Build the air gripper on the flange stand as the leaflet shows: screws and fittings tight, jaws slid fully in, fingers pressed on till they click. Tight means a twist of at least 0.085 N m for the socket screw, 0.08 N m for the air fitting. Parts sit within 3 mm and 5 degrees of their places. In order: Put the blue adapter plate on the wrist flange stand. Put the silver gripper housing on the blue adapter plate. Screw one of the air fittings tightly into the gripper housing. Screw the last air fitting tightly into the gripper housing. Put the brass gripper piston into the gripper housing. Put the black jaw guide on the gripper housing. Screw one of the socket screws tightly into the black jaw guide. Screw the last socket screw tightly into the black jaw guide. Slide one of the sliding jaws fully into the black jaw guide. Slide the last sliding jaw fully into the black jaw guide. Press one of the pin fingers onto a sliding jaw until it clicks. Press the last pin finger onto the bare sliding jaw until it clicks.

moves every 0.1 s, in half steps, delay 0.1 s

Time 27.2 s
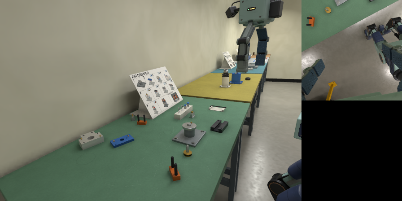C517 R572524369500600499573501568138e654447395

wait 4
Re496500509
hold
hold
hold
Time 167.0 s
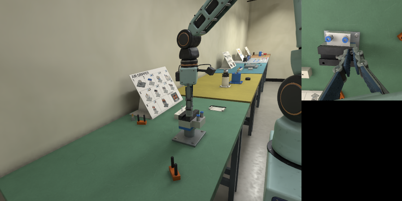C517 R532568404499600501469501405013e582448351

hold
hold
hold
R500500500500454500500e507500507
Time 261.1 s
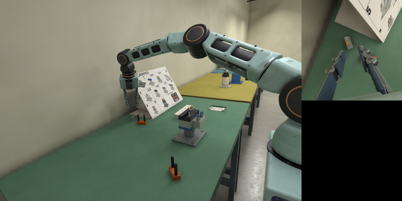C517 R466580471497596529600501508036e541501403

R489550526506494501500
R498526512
hold
hold
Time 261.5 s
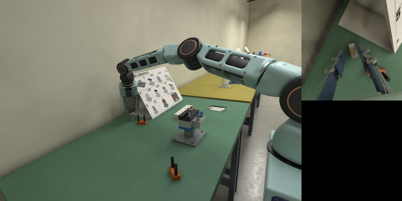C517 R464589476496595531599500512036e536512404

hold
hold
R500518500500498500500
R500536498
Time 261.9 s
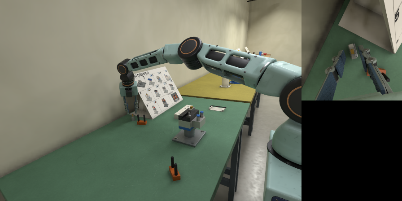C517 R464589476496595532599501512036e537511404

R500542500
R502532502
R500518502
R500506500
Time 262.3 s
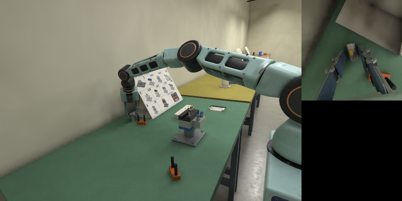C517 R464596476495595531599500513036e536514405

hold
R500498500500498500464
hold
R500500500500500500500
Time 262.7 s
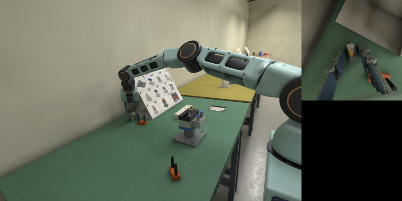C517 R464597476495595531599500514034e536514405

hold
hold
hold
hold
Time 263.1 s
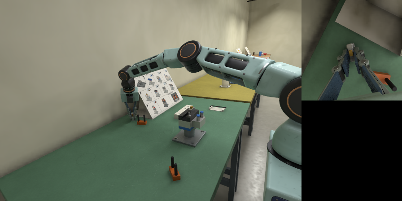C517 R464597476495595531599500514013e536514405

hold
R502478498
R503458496
R502446498
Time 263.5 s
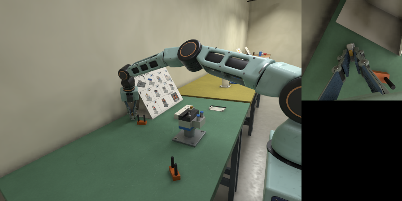C517 R464594476495595532599500514013e537513405

R502454502
R500472502
hold
hold
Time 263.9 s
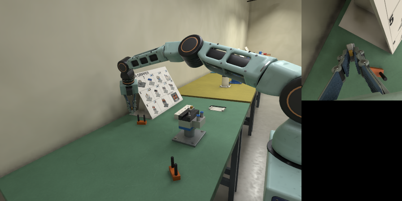C517 R464586476495595531599500514013e537509404

hold
R510478490e518478503
R521454476e538446501
R541432455e560410493
